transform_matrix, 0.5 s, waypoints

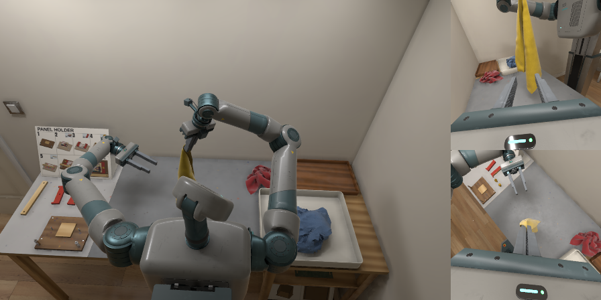R 505 98 503, 13 35 -93, 66 -73 -19, 2. L 604 314 263, -36 -91 -20, -93 36 3, 50. Base. Camera -355 -85 1349, 71 2 -70, 5 -100 2
right matrix: 0.745 0.655 0.125 0.505 0.584 -0.731 0.352 0.098 0.322 -0.189 -0.928 0.503; gripper: 0.002
left matrix: -0.046 -0.932 -0.359 0.604 -0.202 0.360 -0.911 0.314 0.978 0.031 -0.204 0.263; gripper: 0.050
base: 0.000 0.000 0.000

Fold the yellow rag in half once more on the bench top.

right matrix: 0.744 0.656 0.126 0.505 0.585 -0.731 0.352 0.098 0.323 -0.188 -0.928 0.504; gripper: 0.000
left matrix: -0.045 -0.932 -0.359 0.604 -0.202 0.360 -0.911 0.314 0.978 0.031 -0.204 0.263
